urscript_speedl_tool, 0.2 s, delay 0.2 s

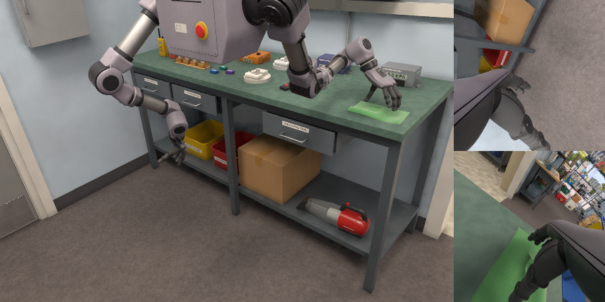R 550 570 1251, 0 100 -2, 71 -1 -70, 96, tips 15 -12 123, 26 104 125, 5 106 126, -16 107 122, -39 99 105. L -307 791 1279, -68 74 -4, -51 -51 -69, 96, tips 15 12 123, 26 -105 124, 5 -106 125, -16 -106 122, -40 -102 103. Base. Camera 1486, -4 51 86, 100 8 0

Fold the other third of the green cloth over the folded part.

speedl(in_tool([-0.003, -0.001, 0.025, 0.01, -0.01, -0.02]), a=5) # right
rq_move(0) # right
set_thumb([0.000, 0.000, 0.000]) # right
set_index([0.000, 0.000, 0.000]) # right
set_middle([0.000, 0.000, 0.000]) # right
set_ring([0.000, 0.000, 0.000]) # right
set_little([0.000, 0.000, 0.000]) # right
speedl(in_tool([0.000, 0.000, 0.000, 0.00, 0.00, 0.00]), a=5) # left
rq_move(0) # left
set_thumb([0.000, 0.000, 0.000]) # left
set_index([0.000, 0.000, 0.000]) # left
set_middle([0.000, 0.000, 0.000]) # left
set_ring([0.000, 0.000, 0.000]) # left
set_little([0.000, 0.000, 0.000]) # left
set_base([0.000, 0.000, 0.00])
